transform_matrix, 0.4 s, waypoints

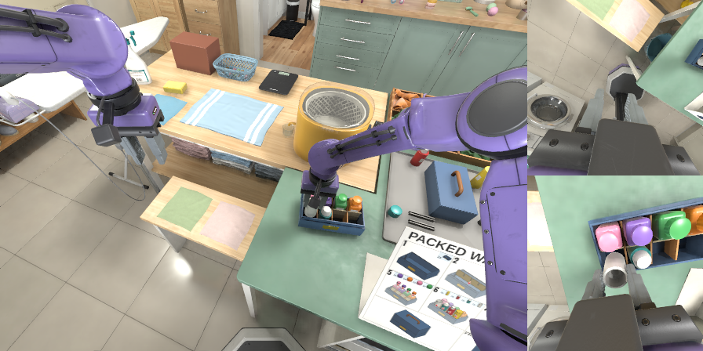R 509 -152 115, 0 0 -100, -17 -99 0, 36. L 449 226 391, 0 -1 -100, 0 -100 1, 35. Base. Head 0 52. Camera 125 0 740, 62 0 -79, 0 -100 0
right matrix: 0.986 -0.167 -0.002 0.509 -0.167 -0.986 0.002 -0.152 -0.003 -0.001 -1.000 0.115; gripper: 0.036
left matrix: 1.000 0.004 -0.001 0.449 0.004 -1.000 -0.007 0.226 -0.001 0.007 -1.000 0.391; gripper: 0.035
base: 0.000 0.000 0.000
head: 0.000 0.907

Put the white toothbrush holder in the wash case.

right matrix: 0.986 -0.167 -0.002 0.509 -0.167 -0.986 0.002 -0.152 -0.002 -0.002 -1.000 0.103; gripper: 0.026
base: 0.000 0.000 0.001
head: 0.002 0.908
